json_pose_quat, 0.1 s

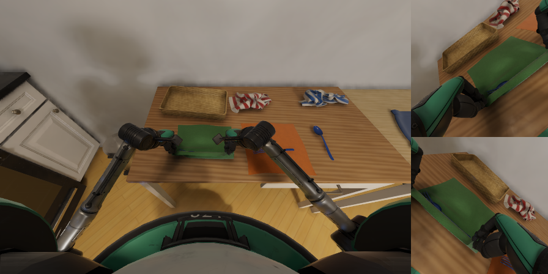R 377 -96 886, -13 7 -99, 98 13 -12, 0, tips 16 37 125, 24 48 125, 6 47 126, -11 43 56, -22 42 51. L 376 137 883, -13 -7 -99, -98 14 12, 0, tips 16 -45 123, 24 -49 125, 6 -43 124, -11 -43 56, -22 -42 51. Base. Head 0 52. Camera 95 0 1376, 58 0 -82, 0 -100 0
{"right": {"position": [0.377, -0.096, 0.886], "rotation": [0.073, -0.658, -0.749, 0.017], "gripper": 0.000, "thumb": [0.016, 0.037, 0.125], "index": [0.024, 0.048, 0.125], "middle": [0.006, 0.047, 0.126], "ring": [-0.011, 0.043, 0.056], "little": [-0.022, 0.042, 0.051]}, "left": {"position": [0.376, 0.137, 0.883], "rotation": [0.073, 0.655, -0.752, -0.018], "gripper": 0.000, "thumb": [0.016, -0.045, 0.123], "index": [0.024, -0.049, 0.125], "middle": [0.006, -0.043, 0.124], "ring": [-0.011, -0.043, 0.056], "little": [-0.022, -0.042, 0.051]}, "base": [0.000, 0.000, 0.000], "head": [-0.001, 0.906]}

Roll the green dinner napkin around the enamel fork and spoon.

{"right": {"position": [0.389, -0.096, 0.888], "rotation": [0.090, -0.658, -0.747, 0.031], "thumb": [0.021, 0.079, 0.101], "index": [0.016, 0.028, 0.114], "middle": [0.003, 0.027, 0.112], "ring": [-0.010, 0.043, 0.056], "little": [-0.021, 0.041, 0.051]}, "left": {"position": [0.390, 0.138, 0.885], "rotation": [0.087, 0.654, -0.751, -0.030], "thumb": [0.021, -0.082, 0.100], "index": [0.017, -0.029, 0.115], "middle": [0.004, -0.028, 0.112], "ring": [-0.011, -0.044, 0.055]}, "head": [0.000, 0.905]}
